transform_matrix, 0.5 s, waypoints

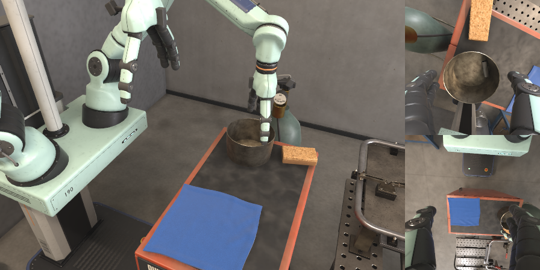R 444 -67 382, 0 0 -100, 0 100 0, 152, tips 0 -92 177, 15 90 178, -15 90 178. L 640 229 134, 0 0 -100, 44 -90 0, 152, tips 0 89 177, 15 -88 178, -15 -88 178. Camera 827 -612 701, -34 73 -59, 91 42 0
right matrix: -1.000 0.000 0.000 0.444 0.000 1.000 0.001 -0.067 0.000 0.001 -1.000 0.382; gripper: 0.152; thumb: 0.000 -0.092 0.177; index: 0.015 0.090 0.178; middle: -0.015 0.090 0.178
left matrix: 0.898 0.440 0.001 0.640 0.440 -0.898 0.000 0.229 0.001 0.000 -1.000 0.134; gripper: 0.152; thumb: 0.000 0.089 0.177; index: 0.015 -0.088 0.178; middle: -0.015 -0.088 0.178

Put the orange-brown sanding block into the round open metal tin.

right matrix: -1.000 0.001 0.000 0.445 0.001 1.000 0.001 -0.067 0.000 0.001 -1.000 0.382
left matrix: 0.935 0.355 0.003 0.728 0.355 -0.935 0.003 0.251 0.004 -0.001 -1.000 0.106; gripper: 0.120; thumb: 0.000 0.073 0.177; index: 0.015 -0.067 0.179; middle: -0.015 -0.067 0.179
